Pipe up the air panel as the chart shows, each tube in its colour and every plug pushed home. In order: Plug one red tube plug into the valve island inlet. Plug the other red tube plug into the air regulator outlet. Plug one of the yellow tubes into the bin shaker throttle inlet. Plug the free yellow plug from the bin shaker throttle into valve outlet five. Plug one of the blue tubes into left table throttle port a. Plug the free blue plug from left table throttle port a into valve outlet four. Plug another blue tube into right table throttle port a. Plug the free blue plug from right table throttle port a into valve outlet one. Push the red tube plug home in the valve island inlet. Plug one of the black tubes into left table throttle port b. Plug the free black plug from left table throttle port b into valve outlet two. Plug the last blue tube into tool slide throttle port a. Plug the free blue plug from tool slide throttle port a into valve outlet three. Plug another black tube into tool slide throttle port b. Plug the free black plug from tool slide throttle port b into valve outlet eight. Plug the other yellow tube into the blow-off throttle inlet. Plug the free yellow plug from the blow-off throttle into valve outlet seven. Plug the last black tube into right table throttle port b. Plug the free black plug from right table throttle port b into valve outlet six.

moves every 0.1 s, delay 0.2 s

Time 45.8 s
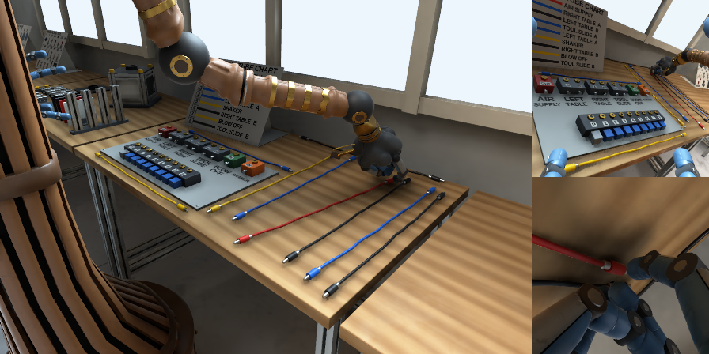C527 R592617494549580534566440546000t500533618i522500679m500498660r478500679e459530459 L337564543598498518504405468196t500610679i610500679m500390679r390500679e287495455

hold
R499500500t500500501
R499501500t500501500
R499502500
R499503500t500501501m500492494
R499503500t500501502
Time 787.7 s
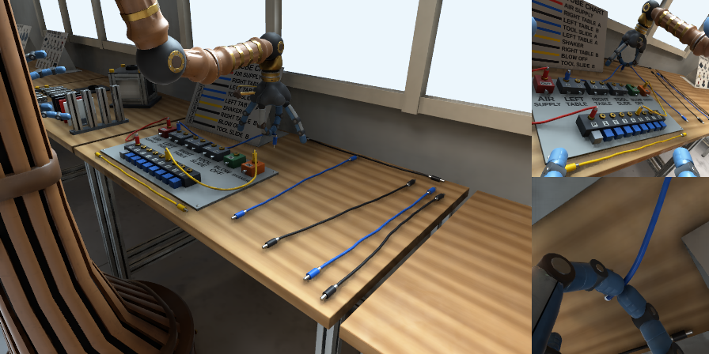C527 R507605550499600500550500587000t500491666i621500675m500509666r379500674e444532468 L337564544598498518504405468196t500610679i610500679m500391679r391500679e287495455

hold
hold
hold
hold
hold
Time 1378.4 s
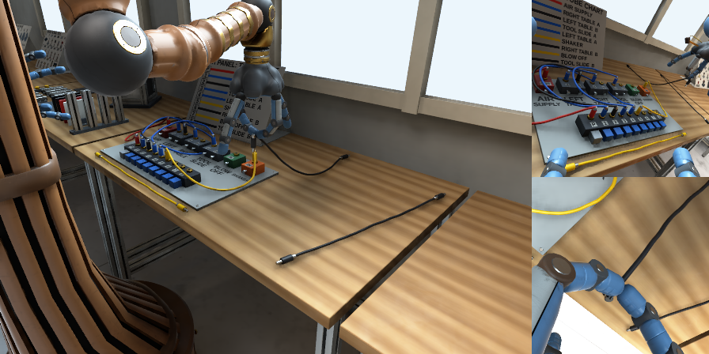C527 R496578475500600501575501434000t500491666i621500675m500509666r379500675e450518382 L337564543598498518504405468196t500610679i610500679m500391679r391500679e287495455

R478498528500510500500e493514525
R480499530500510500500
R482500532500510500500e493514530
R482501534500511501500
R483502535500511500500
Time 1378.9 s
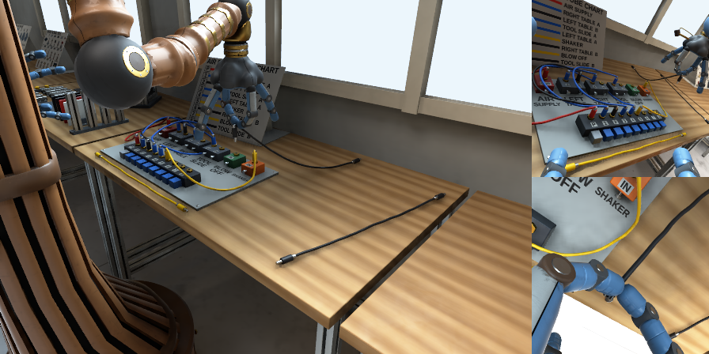C527 R484577490500600501561501420000t500491666i621500675m500509666r379500675e446526395 L337564543598498518504405468196t500610679i610500679m500391679r391500679e287495455

R484502535500510500500e491512535
R486502533500510500500
R491501520
hold
hold
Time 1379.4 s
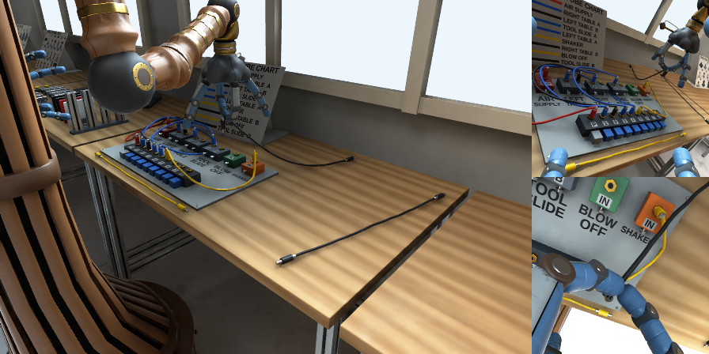C527 R475578509500600501543501410000t500491666i621500675m500509666r379500675e440533414 L337564543598498519504405468196t500610679i610500679m500391679r391500679e287495455

R501500499
hold
R500500500500501500500
hold
hold
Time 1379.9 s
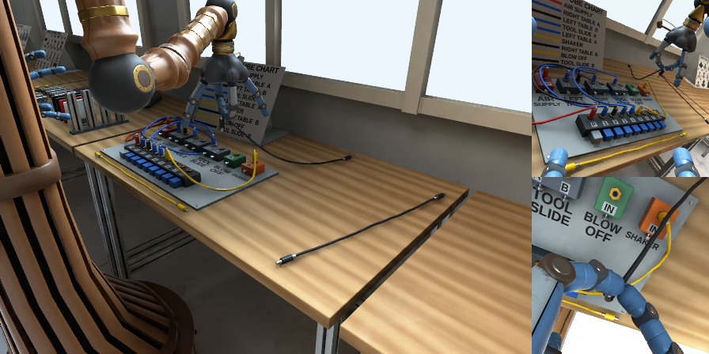C527 R474578511500600501542501409000t500491666i621500675m500509666r379500675e440534416 L337564543598498518504405468196t500610679i610500679m500391679r391500679e287495455

hold
R496500512500504500500
R492501523500509500500
R492501526500509500500
R495501523500507499500
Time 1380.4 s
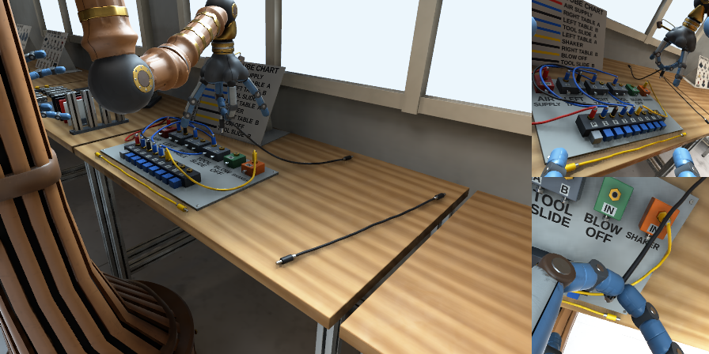C527 R474579512500600501539501408000t500491666i621500675m500509666r379500675e439534418 L337564543598498518504405468196t500610679i610500679m500391679r391500679e287495455

R496502520500505499500
R497504518500504500500
R498505517500504500500
R497507517500504500500
R497508517501503500500
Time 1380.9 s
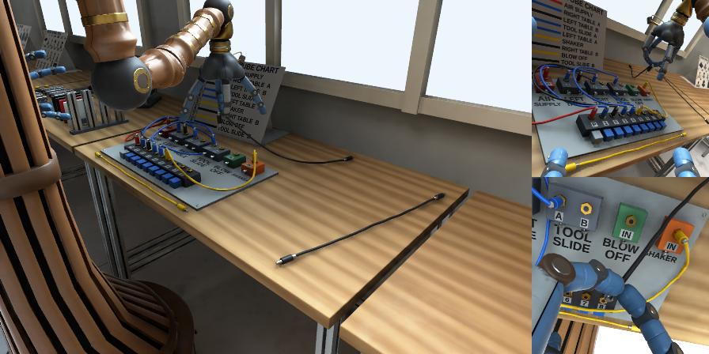C527 R471580525500600500527500404000t500491666i621500675m500509666r379500675e434537431 L337564543598498518504405468196t500610679i610500679m500391679r391500679e287495455

R498507517501503500500
R500508515500503499500
R500510514500503499500
R499510513501504500500
R499510512501504500500
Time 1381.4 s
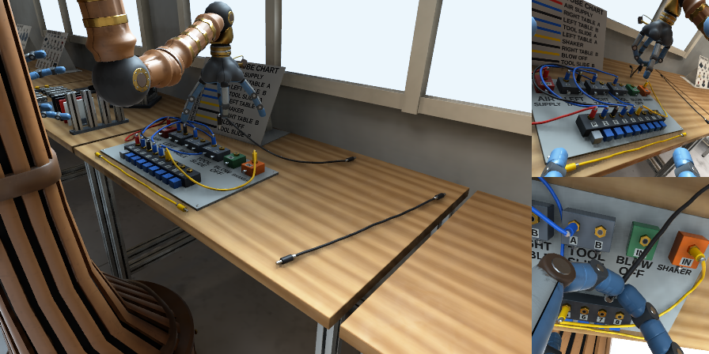C527 R470584534500600500521500402000t500491666i621500675m500509666r379500675e430537441 L337564543598498518504405468196t500610679i610500679m500391679r391500679e287495455

R499509511500503500500
R499509509500503499500
R499510506501503499500
R499510504501503500500
R499509502500503500500
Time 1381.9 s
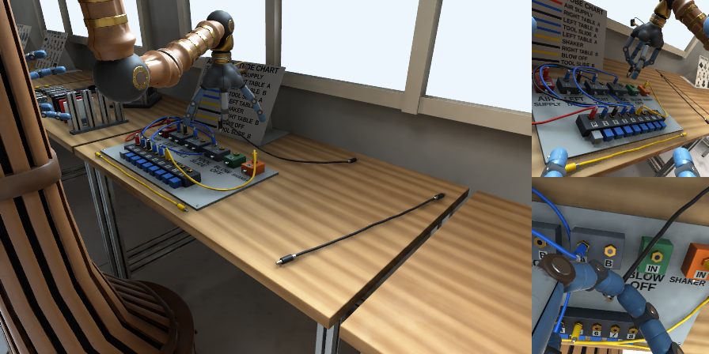C527 R470590541500600500514500401000t500491666i621500675m500509666r379500675e428537447 L337564543598498518504405468196t500610679i610500679m500391679r391500679e287495455

R500508501500502500500
R500509500
R500509500
R500508500
R500508499
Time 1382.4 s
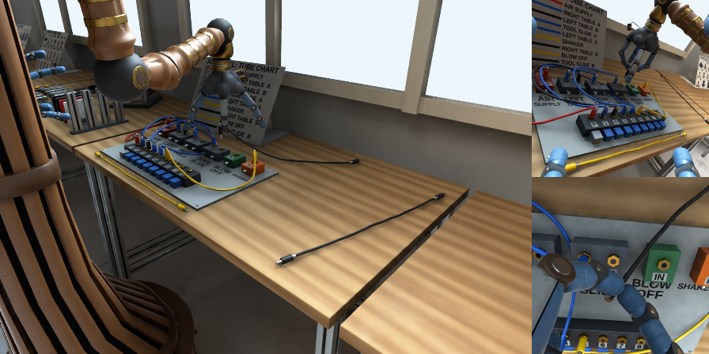C527 R469595542500600500510500400000t500491666i621500675m500509666r379500675e428537447 L337564543598498518504405468196t500610679i610500679m500391679r391500679e287495455

R501507499
R501504499
hold
hold
R500500500
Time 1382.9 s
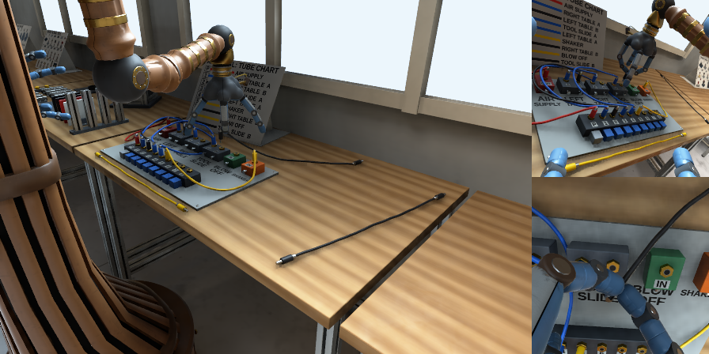C527 R470599542500600500510500400000t500491666i621500675m500509666r379500675e428537447 L337564543598498518504405468196t500610679i610500679m500391679r391500679e287495455

hold
hold
hold
hold
R500500498
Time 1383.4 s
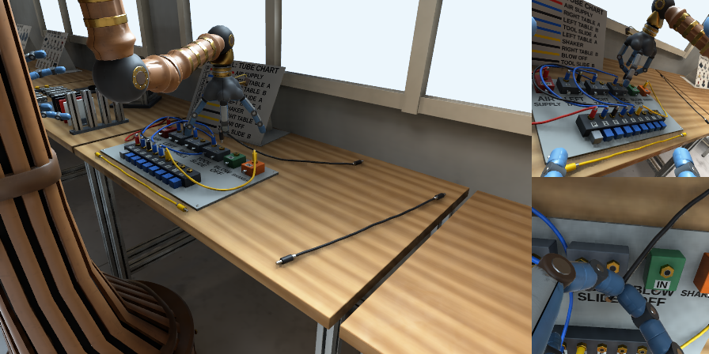C527 R469599542500600500510500400000t500491666i621500675m500509666r379500675e428537447 L337564543598498518504405468196t500610679i610500679m500391679r391500679e287495455

hold
hold
hold
hold
hold
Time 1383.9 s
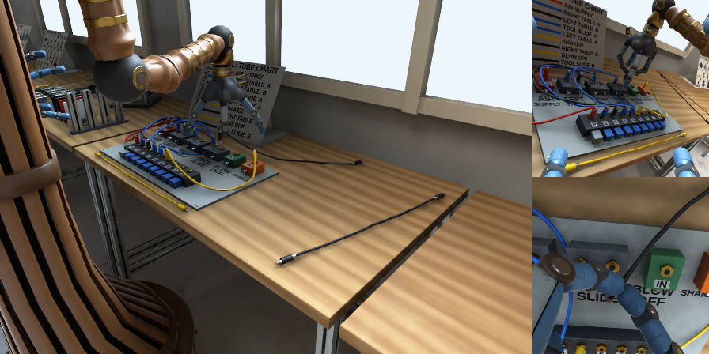C527 R469599542500600500510500400000t500491666i621500675m500509666r379500675e428537446 L337564543598498518504405468196t500610679i610500679m500391679r391500679e287495455

hold
hold
hold
hold
hold
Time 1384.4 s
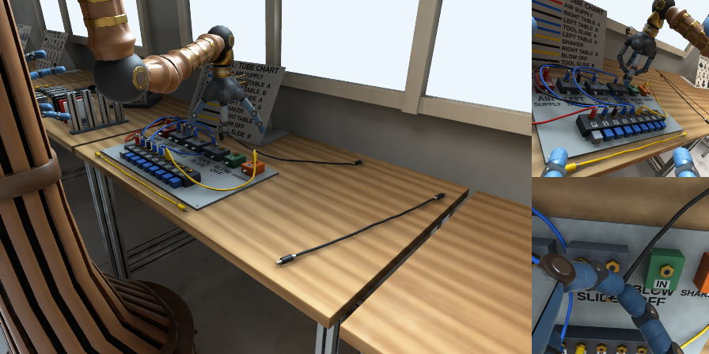C527 R469599542500600500510500400000t500491666i621500675m500509666r379500675e428537446 L337564543598498518504405468196t500610679i610500679m500391679r391500679e287495455

hold
hold
hold
hold
hold
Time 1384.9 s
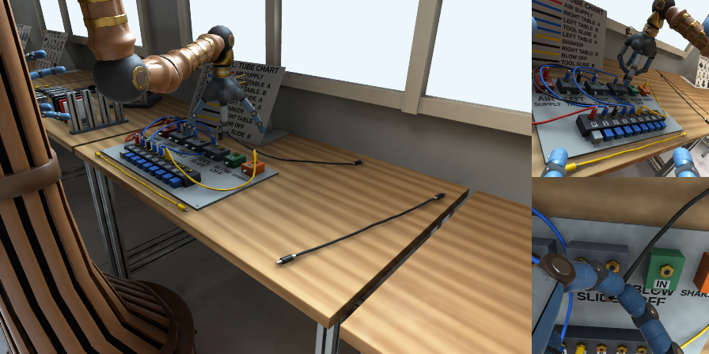C527 R469599542500600500510500400000t500491666i621500675m500509666r379500675e428537446 L337564543598498518504405468196t500610679i610500679m500391679r391500679e287495455

hold
hold
hold
hold
hold
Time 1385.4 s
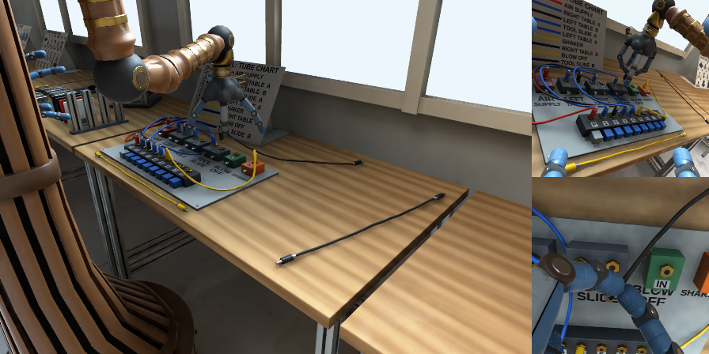C527 R469599542500600500510500400000t500491666i621500675m500509666r379500675e428537446 L337564543598498518504405468196t500610679i610500679m500391679r391500679e287495455

hold
hold
hold
hold
hold
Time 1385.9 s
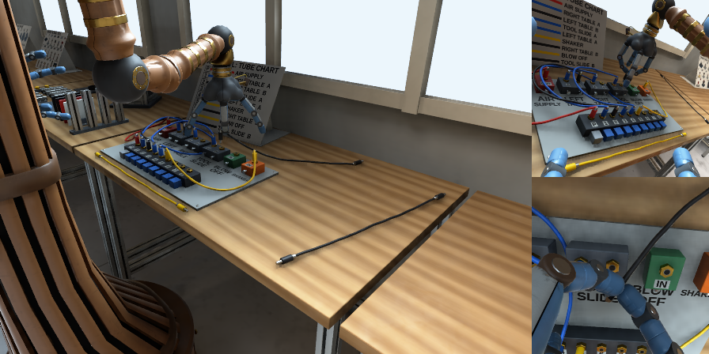C527 R469599542500600500510500400000t500491666i621500675m500509666r379500675e428537446 L337564543598498518504405468196t500610679i610500679m500391679r391500679e287495455

hold
hold
hold
hold
hold
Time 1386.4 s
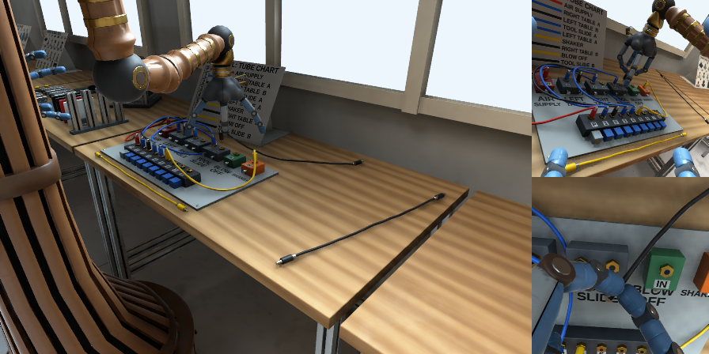C527 R469599542500600500510500400000t500491666i621500675m500509666r379500675e428537446 L337564543598498518504405468196t500610679i610500679m500391679r391500679e287495455

hold
hold
hold
hold
hold
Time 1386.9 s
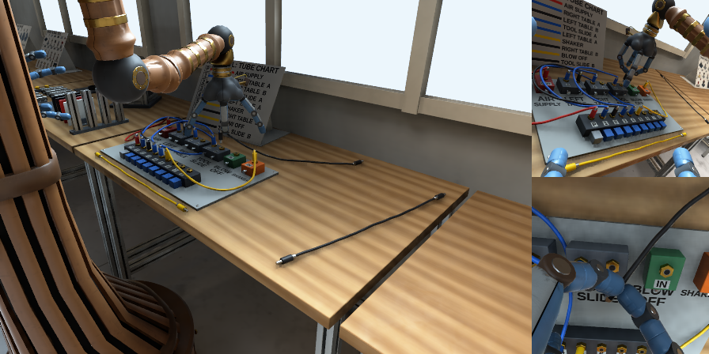C527 R469599542500600500510500400000t500491666i621500675m500509666r379500675e428537446 L337564543598498518504405468196t500610679i610500679m500391679r391500679e287495455

hold
hold
hold
hold
hold
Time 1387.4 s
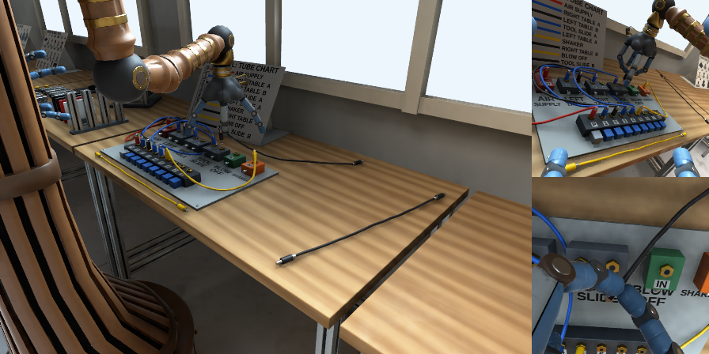C527 R469599542500600500510500400000t500491666i621500675m500509666r379500675e428537446 L337564543598498518504405468196t500610679i610500679m500391679r391500679e287495455

hold
hold
hold
hold
hold
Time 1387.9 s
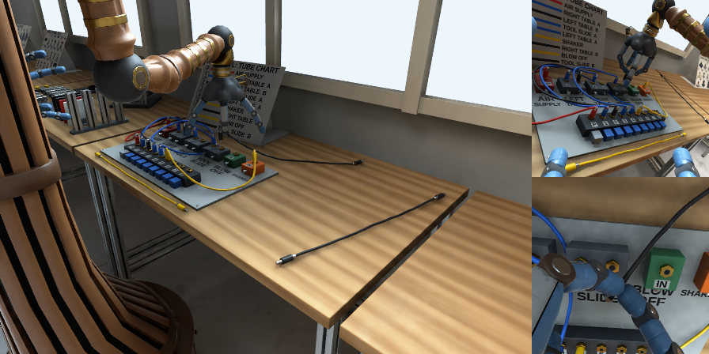C527 R469599542500600500510500400000t500491666i621500675m500509666r379500675e428537446 L337564543598498518504405468196t500610679i610500679m500391679r391500679e287495455

hold
hold
hold
hold
hold
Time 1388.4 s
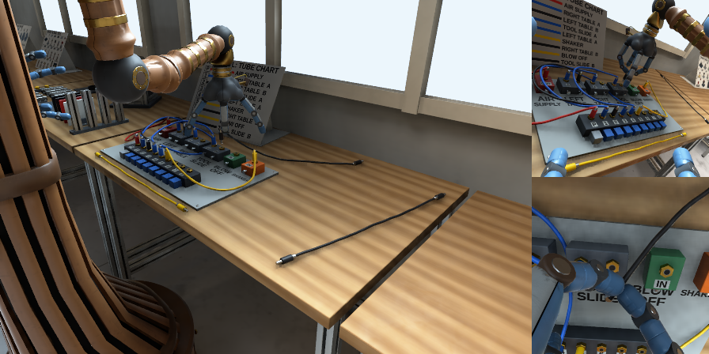C527 R469599542500600500510500400000t500491666i621500675m500509666r379500675e428537446 L337564543598498518504405468196t500610679i610500679m500391679r391500679e287495455

hold
hold
hold
hold
hold
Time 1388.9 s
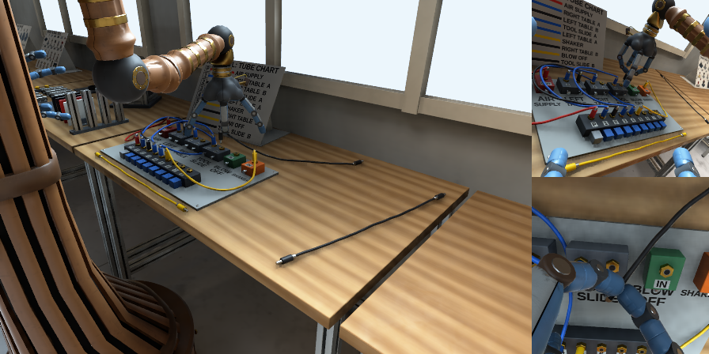C527 R469599542500600500510500400000t500491666i621500675m500509666r379500675e428537446 L337564543598498518504405468196t500610679i610500679m500391679r391500679e287495455

hold
hold
hold
hold
hold
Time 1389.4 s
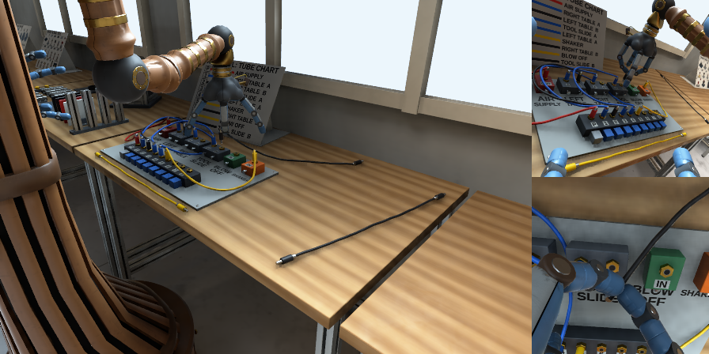C527 R469599542500600500510500400000t500491666i621500675m500509666r379500675e428537446 L337564543598498518504405468196t500610679i610500679m500391679r391500679e287495455

hold
hold
hold
hold
hold
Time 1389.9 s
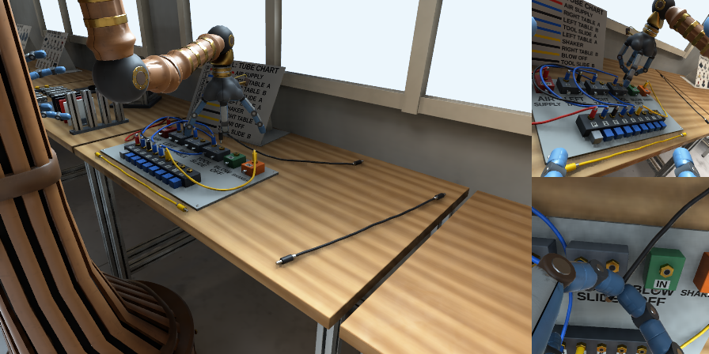C527 R469599542500600500510500400000t500491666i621500675m500509666r379500675e428537446 L337564543598498518504405468196t500610679i610500679m500391679r391500679e287495455

hold
R501502499
R501503499
R500504500
R500504500
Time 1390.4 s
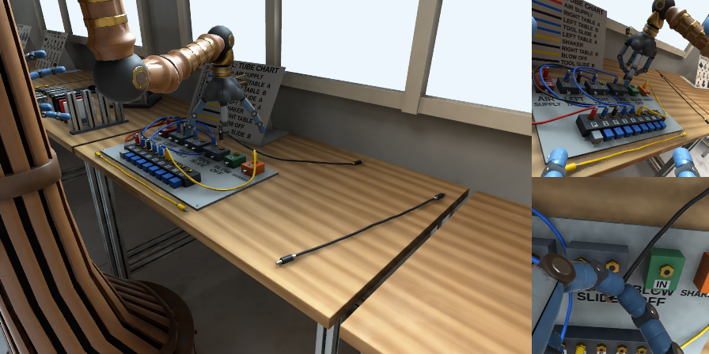C527 R470600542500600500510500401000t500491666i621500675m500509666r379500675e428537446 L337564543598498518504405468196t500610679i610500679m500391679r391500679e287495455

R500504499
R500503498
R500502499
hold
hold
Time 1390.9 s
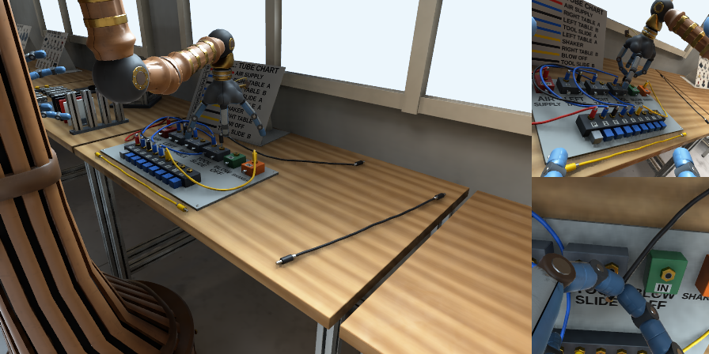C527 R470602542500600500510500400000t500491666i621500675m500509666r379500675e428537446 L337564543598498518504405468196t500610679i610500679m500391679r391500679e287495455

hold
hold
hold
hold
hold
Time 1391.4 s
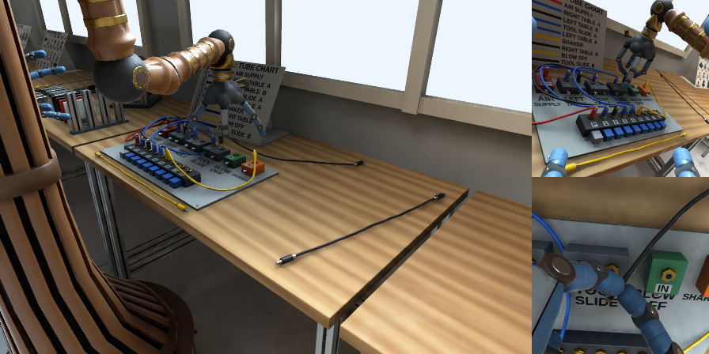C527 R470602542500600500510500400000t500491666i621500675m500509666r379500675e428537446 L337564543598498518504405468196t500610679i610500679m500391679r391500679e287495455

hold
hold
hold
hold
hold
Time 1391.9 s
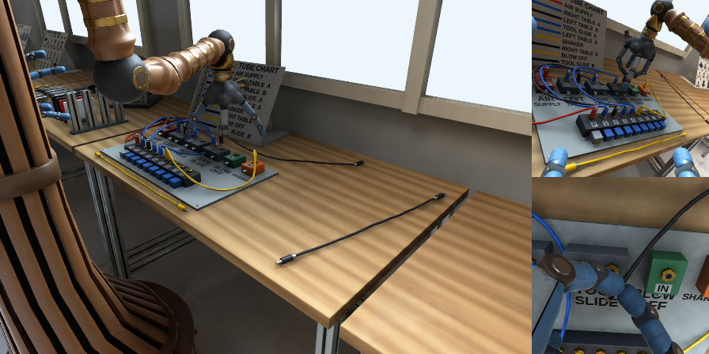C527 R470602542500600500510500400000t500491666i621500675m500509666r379500675e428537446 L337564543598498518504405468196t500610679i610500679m500391679r391500679e287495455

hold
hold
hold
hold
hold
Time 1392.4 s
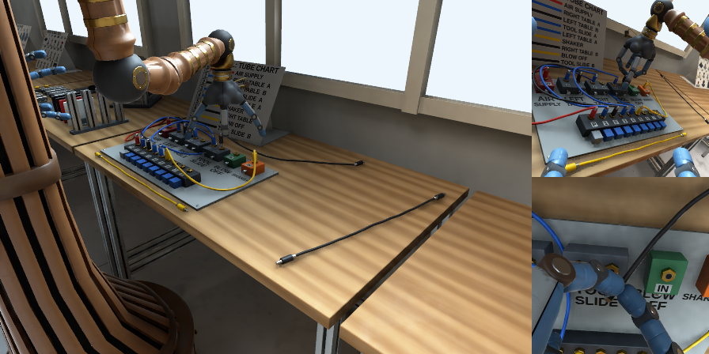C527 R470602542500600500510500400000t500491666i621500675m500509666r379500675e428537446 L337564543598498518504405468196t500610679i610500679m500391679r391500679e287495455

hold
hold
hold
hold
hold
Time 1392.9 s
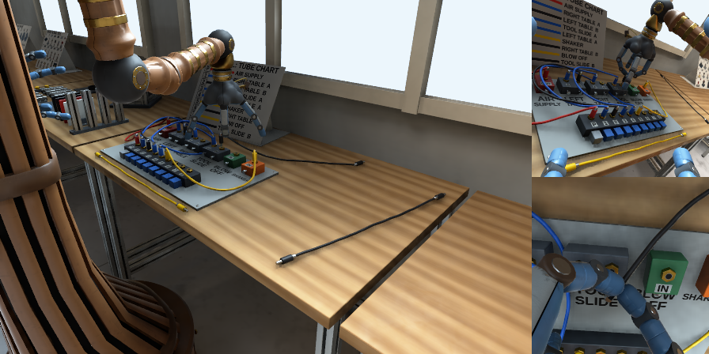C527 R470602542500600500510500400000t500491666i621500675m500509666r379500675e428537446 L337564543598498518504405468196t500610679i610500679m500391679r391500679e287495455

hold
hold
hold
hold
hold
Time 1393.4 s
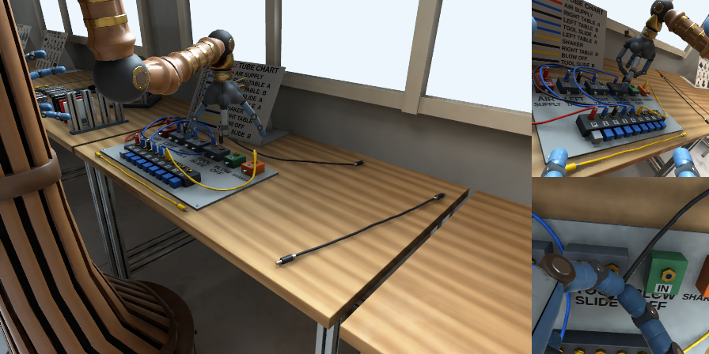C527 R470602542500600500510500400000t500491666i621500675m500509666r379500675e428537446 L337564543598498518504405468196t500610679i610500679m500391679r391500679e287495455

hold
R501500499
hold
R500501499
R500502500
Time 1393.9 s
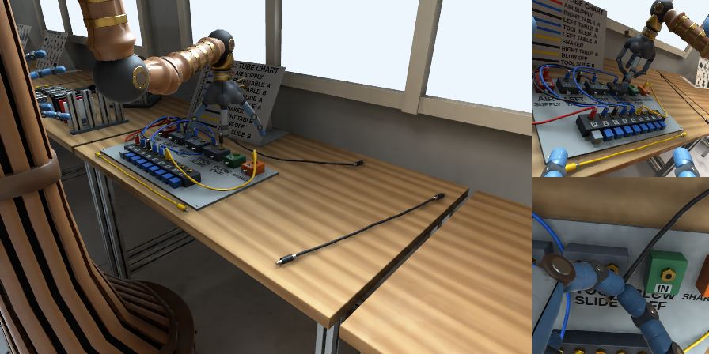C527 R470602542500600500510500401000t500491666i621500675m500509666r379500675e428537446 L337564543598498518504405468196t500610679i610500679m500391679r391500679e287495455

R500502500
hold
R500501499
R500502499
R500502500
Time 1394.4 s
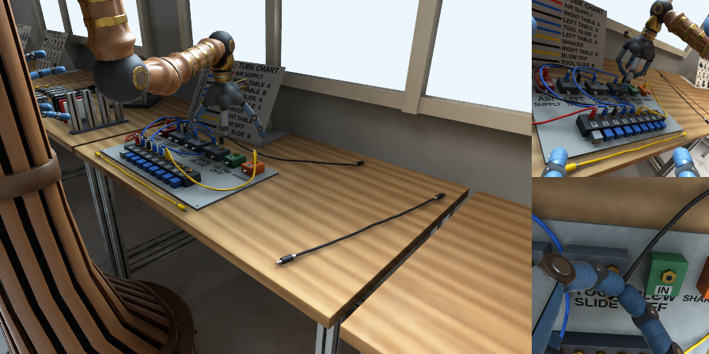C527 R470603542500600500510500400000t500491666i621500675m500509666r379500675e428537446 L337564543598498518504405468196t500610679i610500679m500391679r391500679e287495455

R500502500
hold
hold
hold
R500501499t500509493m500488491r499500499
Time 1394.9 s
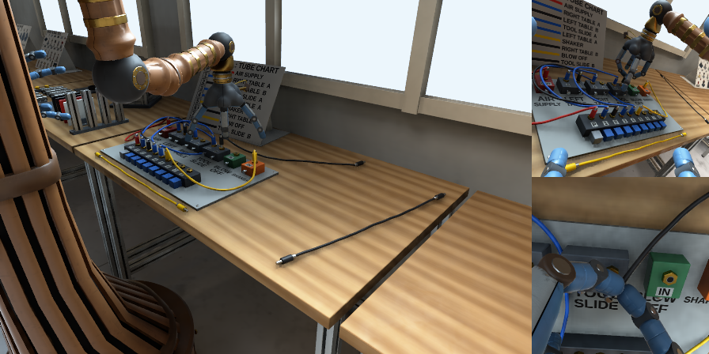C527 R469604542500600500510500400000t500491666i621500675m500509666r379500675e428537446 L337564543598498518504405468196t500610679i610500679m500391679r391500679e287495455

R500502499t500511490i499500500m500484487r501500500
R500503499i497500501r503500501
R500503499i496500502r504500502
R500503499t500511491r504500502
R500503499i497500501
R500503499i498500501r502500501
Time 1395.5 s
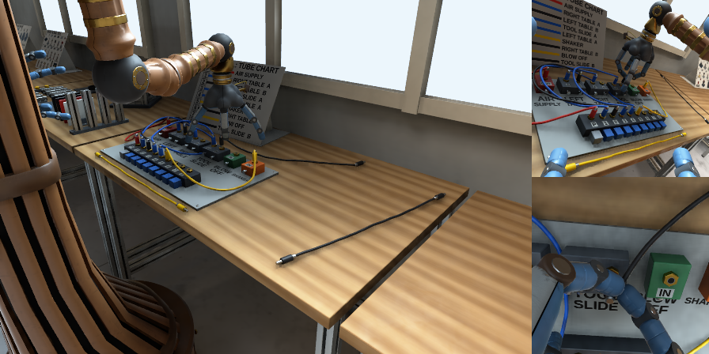C527 R469605542500600500510500400000t500492665i619500675m500509666r381500675e428537446 L337564543598498518504405468196t500610679i610500679m500391679r391500679e287495455

R500503499
R499504499
R499504499i499500500
R500503499
hold
